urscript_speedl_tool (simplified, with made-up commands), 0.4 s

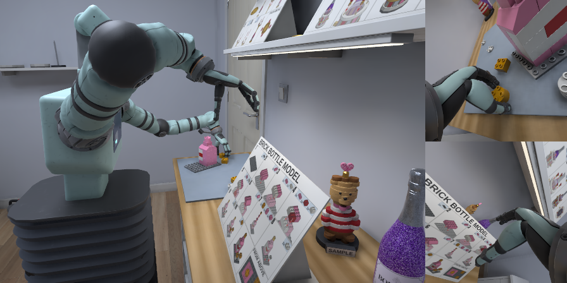R 54 120 643, 21 95 -23, 97 -24 -7, 81, tips 13 -10 103, 18 89 104, 3 89 105. L 43 479 1340, 0 100 0, -68 0 73, 47, tips 13 -10 105, 18 -69 105, 4 -69 105. Base. Camera 504, 0 29 96, 100 2 0

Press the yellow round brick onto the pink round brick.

right: speedl(in_tool([0.000, 0.000, 0.000, 0.00, 0.00, 0.00]), a=5)
right: rq_move(0)
right: set_thumb([0.000, 0.000, 0.000])
right: set_index([0.000, 0.000, 0.000])
right: set_middle([0.000, 0.000, 0.000])
left: speedl(in_tool([0.000, 0.000, 0.000, 0.00, 0.00, 0.00]), a=5)
left: rq_move(189)
left: set_thumb([0.001, -0.032, -0.004])
left: set_index([0.000, 0.024, -0.001])
left: set_middle([0.001, 0.019, -0.003])
set_base([0.000, 0.000, 0.000])
